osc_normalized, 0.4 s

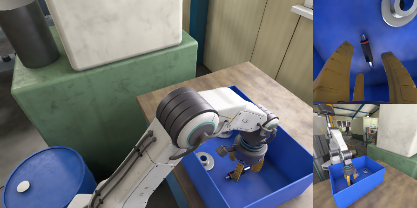R 407 -290 936, 0 0 -100, 71 71 0, 66. Camera -24 -213 1608, 65 32 -69, 39 -92 -6

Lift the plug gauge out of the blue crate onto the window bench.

[-0.010, 0.006, -0.201, 0.000, 0.000, 0.000, -0.29]
